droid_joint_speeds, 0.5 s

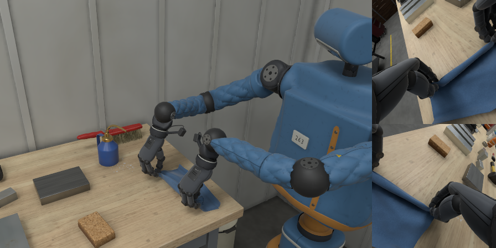R joints 31 53 -24 106 53 -87 22, 472 -368 36, -29 -2 -96, 95 9 -29, 0, tips 17 44 121, 24 57 125, 6 57 124, -13 53 121. L joints 79 -15 -93 69 -124 83 -88, 443 -177 36, -28 -6 -96, -96 -6 28, 0, tips 17 -43 121, 24 -57 124, 6 -56 124, -13 -53 121. Torso joints 414. Camera 951 518 742, -50 -74 -45, -84 54 3

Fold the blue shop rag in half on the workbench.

[0.01, -0.01, -0.01, -0.02, 0.00, -0.01, -0.01, 0.70, -0.003, -0.056, 0.010, 0.003, 0.039, 0.006, 0.000, 0.026, 0.003, -0.003, 0.029, 0.000, 0.00, -0.01, 0.00, -0.02, 0.01, 0.00, -0.02, 0.70, -0.003, 0.055, 0.012, 0.003, -0.040, 0.006, 0.000, -0.028, 0.004, -0.003, -0.029, -0.001, 0.000]
